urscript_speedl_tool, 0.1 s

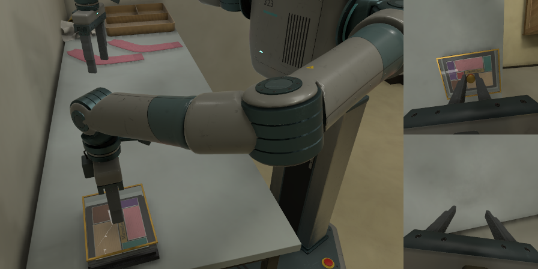R -322 451 1027, 1 100 0, -13 0 -99, 90. L -187 588 535, 0 100 0, 31 -1 -95, 25. Base. Camera 1465, 0 58 82, 100 0 0

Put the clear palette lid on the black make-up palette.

speedl(in_tool([0.000, 0.000, 0.000, 0.00, 0.00, 0.00]), a=5) # right
rq_move(76) # right
speedl(in_tool([0.001, 0.001, 0.020, 0.02, -0.07, 0.09]), a=5) # left
rq_move(254) # left
set_base([0.000, 0.000, 0.00])
